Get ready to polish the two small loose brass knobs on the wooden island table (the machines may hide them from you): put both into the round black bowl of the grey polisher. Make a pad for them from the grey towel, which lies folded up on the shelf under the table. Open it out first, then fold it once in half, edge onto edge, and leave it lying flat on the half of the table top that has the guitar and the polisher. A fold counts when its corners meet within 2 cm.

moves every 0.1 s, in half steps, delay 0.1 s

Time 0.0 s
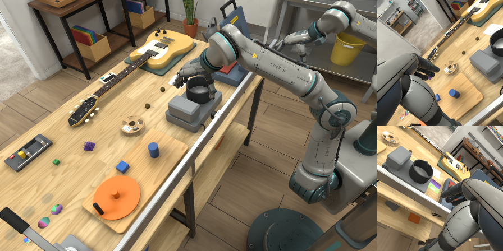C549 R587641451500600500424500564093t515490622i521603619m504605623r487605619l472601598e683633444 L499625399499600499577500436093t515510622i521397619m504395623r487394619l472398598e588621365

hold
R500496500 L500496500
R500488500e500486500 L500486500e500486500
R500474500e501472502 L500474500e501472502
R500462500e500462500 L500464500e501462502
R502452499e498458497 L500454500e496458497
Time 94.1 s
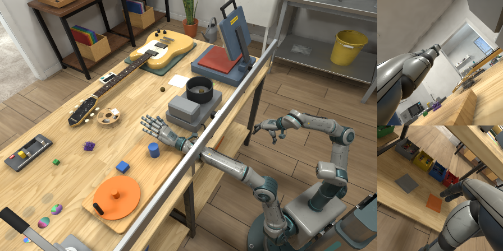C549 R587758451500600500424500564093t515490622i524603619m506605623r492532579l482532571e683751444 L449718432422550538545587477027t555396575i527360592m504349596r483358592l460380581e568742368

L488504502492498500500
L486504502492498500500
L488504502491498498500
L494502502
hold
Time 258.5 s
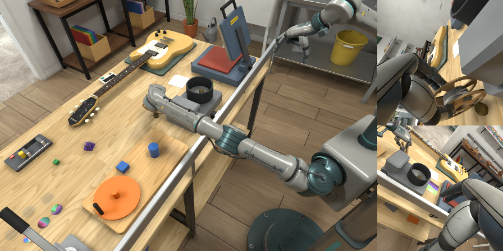C549 R587633451500600500424500564093t515490622i524603619m506605623r492532579l482532570e683626444 L451699467465588534475526407029t516484622i524439622m507439624r492471564l483469556e526666377

L478498464500492491500
L480496463500488488500
L486496462500486484500
L490496462500488479500
L495498478499492487500
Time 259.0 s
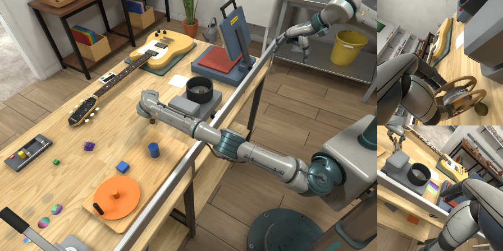C549 R587633451500600500424500564093t515490622i524603619m506605623r492532579l482532570e683626444 L446699457471591531487528405029t516484622i524439622m507439624r492471564l483469556e524665372

L498500492
hold
hold
hold
L500498500
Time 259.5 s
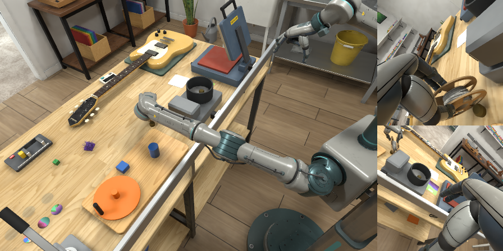C549 R587633451500600500424500564093t515490622i524603619m506605623r492532579l482532570e683626444 L445699454475592530492528404029t516484622i524439622m507439624r492471564l483469556e524665371

R500492500e500490500 L500490500e498496501
R500478500e500476500 L500476500e498482501
R500462500e500464500 L500462500e500466500
R502452499e498458496 L502452499e502460504
R502450499e497456495 L500450500e503460505
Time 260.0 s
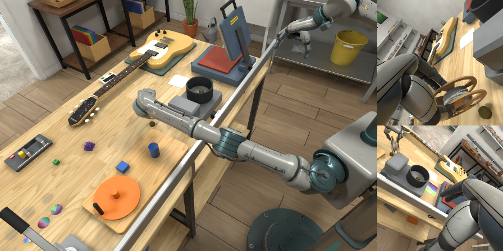C549 R587627451500600500424500564093t515490622i524603619m506605623r492532579l482532570e683622444 L445692453475592529492528404029t516483622i524439622m507439624r492471564l483469556e524661371

R500456500e499458498 L501456502t501465487e502460504
R498462501e498460501 L500462500e500460500
R498462501e500460500 L500460500e499460498
R500460500e500460500 L499460498e500462500
R502462499e501462502 L500462500502500499500e500462500
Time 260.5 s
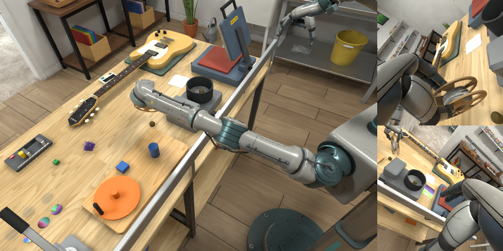C549 R587615451500600500424500564093t515490622i524603619m506605623r492532579l482532570e683610443 L445680454475592530492528404029t515483622i524439622m507439624r492471564l483469556e524650371

R500460500e501460502 L500460500e500460500
R500460500e500460500 L500460500e500460500
R500460500e500460500 L500460500e500460500
R500464500e501462502 L500464500e500462500
R500470500e503464505 L500470500e498460496
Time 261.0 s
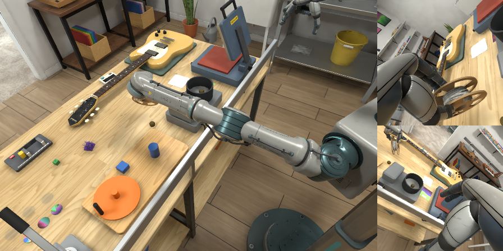C549 R587604451500600500424500564093t515490622i524603619m506605623r492532579l482532570e683599443 L445670454476592530492529405029t515483622i524439622m507439624r492471564l483469556e524639371

R500484500e506476506 L500484500e497472495
hold
hold
hold
hold
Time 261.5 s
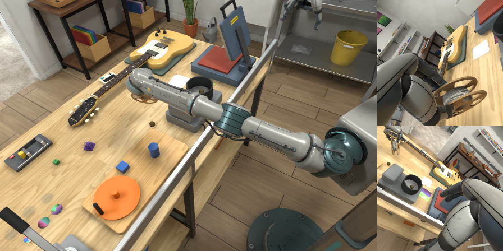C549 R587601451500600500423500564093t515490622i524603619m506605623r492532579l482532570e683594444 L445667454476592530492529405029t515483622i524439622m507439624r492471564l483469556e523634371

L502496499
L504494500502496495500
L507490501504494486500
L514484501506490478500
L519480501507486471500
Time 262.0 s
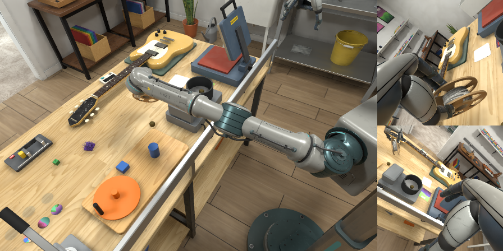C549 R587601451500600500424500564093t515490622i524603619m506605623r492532579l482532570e683594444 L447665454481593531497531405029t515483622i524439622m507439624r492471564l483469556e523633370

L520476498509486467500
L520478498508486468500
L520480498507486467500
L518480499507486467500t503465487
L518482499505488468500
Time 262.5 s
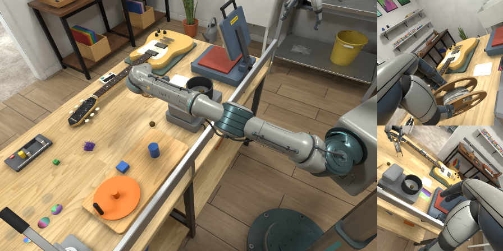C549 R587601451500600500424500564093t515490622i524603619m506605623r492532579l482532570e683594444 L453659454508592537522535409029t515483622i524439622m507439624r492471564l483469556e523629366

L518482499505488468500
L517484498505488468500
L517486498505488468500
L517488498505488468500
L517490498502488467500
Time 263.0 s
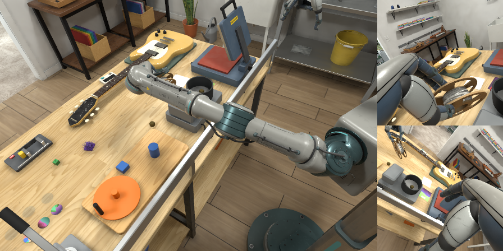C549 R587601451500600500424500564093t515490622i524603619m506605623r492532579l482532570e683594444 L458655454528586543541530414029t515483622i524439622m507439624r492471564l483469556e523627364

L516490496502488467500
L516494496502488467500
L514496497500488466500
L514498497500488466500
L512502498500488466500t504465487m498520489
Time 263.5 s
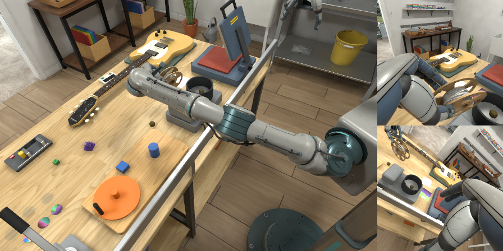C549 R587601451500600500424500564093t515490622i524603619m506605623r492532579l482532570e683594444 L463653453548573548558515420029t515483622i524439622m507439624r492471564l483469556e523625360

L511502496500488466500
L511504496498488467500
L511506496498488467500m495518491
L511510496497488465500
L511512496495488466500
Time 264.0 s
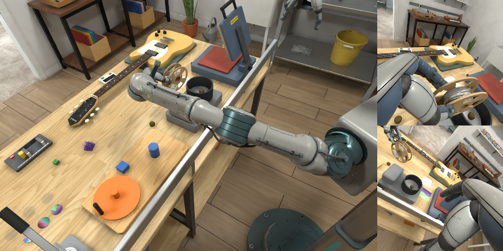C549 R587601451500600500424500564093t515490622i524603619m506605623r492532579l482532570e683594444 L467654452563556554568493427029t515483622i524440622m511439623r492471564l483469556e523625358

L511514496495490466500
L509514495496490468500t505465488m494519491
L509518495496488468500
L508520493493488467500t505465487m497521489
L508522493493488467500i497517495m503522488
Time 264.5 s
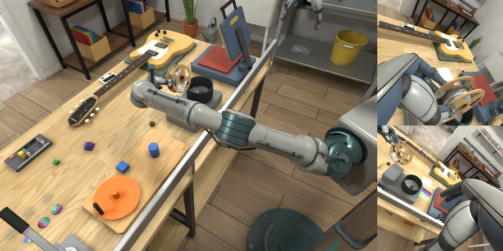C549 R587601451500600500424500564093t515490622i524603619m506605623r492532579l482532570e683594444 L470657451571537560570468436029t518484622i523439622m501441623r492471564l483469556e522625355

L507522496493488467500
L507524496493490467500t500464487m498518490
L508526493492490468500
L508528493492488468500
L508528493492488468500t498464487m502520489
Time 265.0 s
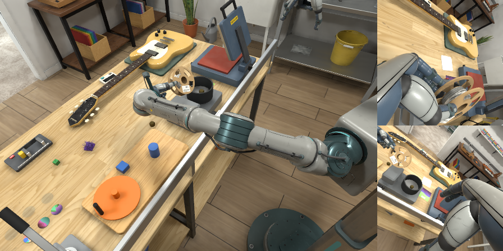C549 R587601451500600500424500564093t515490622i524603619m506605623r492532579l482532570e683594444 L472663450573518566562443447028t519484622i522439622m502441623r492471564l483469556e522626354

L507530492492488468500
L507530492490490469500
L507532492490490469500t498464487i499516495m500518490
L507534492490488469500
L509536491489488467500t498464487i498516495m501520489
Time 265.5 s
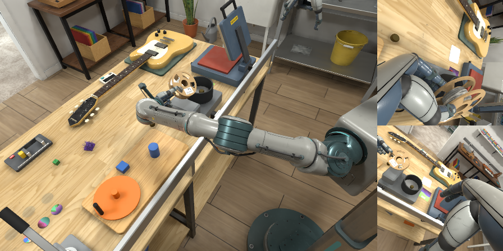C549 R587601451500600500424500564093t515490622i524603619m506605623r492532579l482532570e683594444 L474671448569503573547422459028t516484622i523440622m502440623r492471564l483469556e521628353

L508534489489488467500m504522487
L509536488489488467500
L508536489490488469500m501521489
L509538488488488470500m500520489
L509536488488488470500m499519490
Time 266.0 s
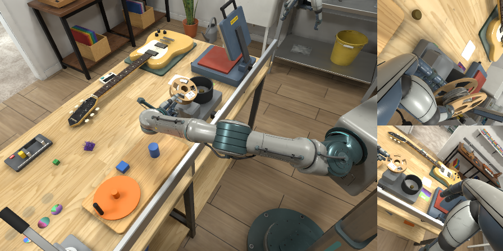C549 R587601451500600500424500564093t515490622i524603619m506605623r492532579l482532570e683594444 L476681446559491581524407472029t513483622i523440622m507439623r492471564l483469556e520630351

L509536488488488470500
L508538486487488468500m500522488
L509538484487488468500m502524487
L510534485487488473500m500522488
L507522492491492484500t504465487m498520489
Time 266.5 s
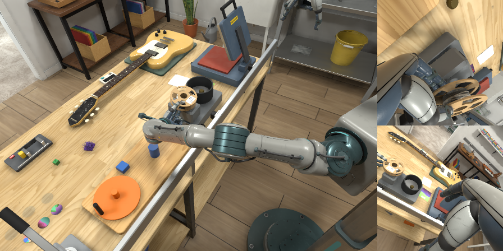C549 R587601451500600500424500564093t515490622i524603619m506605623r492532579l482532570e683594444 L478691442545486588499401485029t512483622i523440622m507439624r492471564l483469556e519632350

L504506498497498495500
Lm496519491
Lt506465487
hold
L500506500t508465487m494519491
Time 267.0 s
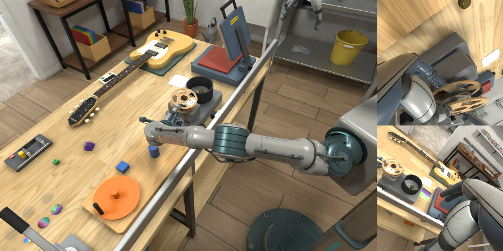C549 R587601451500600500424500564093t515490622i524603619m506605623r492532579l482532570e683594444 L478693442542486589494401488028t510483622i524441622m511438623r492471564l483469556e519632350

L499512498
L498514501t509465487m495520490
L498514501m498522489
hold
L500502500
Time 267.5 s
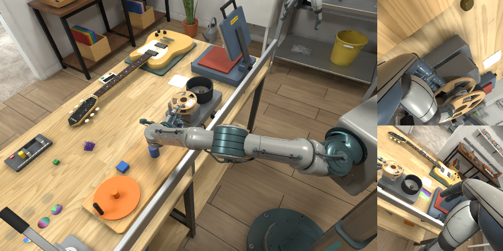C549 R587601451500600500424500564093t515490622i524603619m506605623r492532579l482532570e683594444 L478696442543486589494401488029t516484622i523440622m504440623r492471564l483469556e519634351

hold
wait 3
Lt501481496i499508498m501511495r500500499
Lt501500500i500499500m500501500r500500501
Lt500502500i500498500m500498500r499500500
Lt500503499i500496500m499496500r500500499
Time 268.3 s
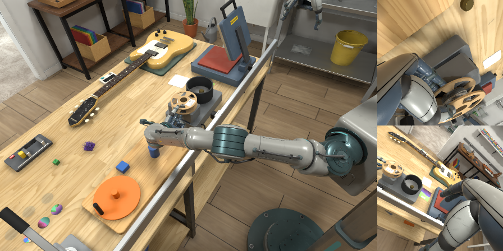C549 R587601451500600500424500564093t515490622i524603619m506605623r492532579l482532570e683594444 L478696442543486589495401488032t516486623i523439623m504439623r492471565l483469557e519634351

Lt500506499i500487500m499485499r500500503l500500502
Lt500516498i500475500m500476499r500499507l500501506
Lt499510500i501478500m502478500r500499505l500500510
Lt499500500m503488500r500500503l500500505
Lr500499503l500499503
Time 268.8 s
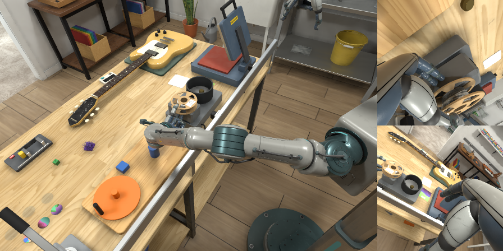C549 R587601451500600500424500564093t515490622i524603619m506605623r492532579l482532570e683594444 L478696442543486589494401488068t516499621i523416623m504416623r492471571l483470562e519634351

Lt500495500r499499503l500499502
Lr499499503
Lt500499500r500499503l500499502
Lr500499503l500499502
Ll500499502
Ll500500504
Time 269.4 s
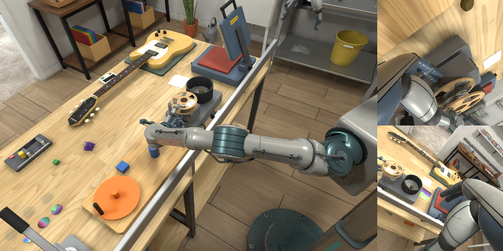C549 R587601451500600500424500564093t515490622i524603619m506605623r492532579l482532570e683594444 L478696442543486589494401488065t515493622i524412623m506413623r491469577l482468568e519634351

Lr500500501
Ll500500502
L496500489
L485500469
L480496459
L481490460496500502500
L487474473489504509500t500498500i500499500m500502500
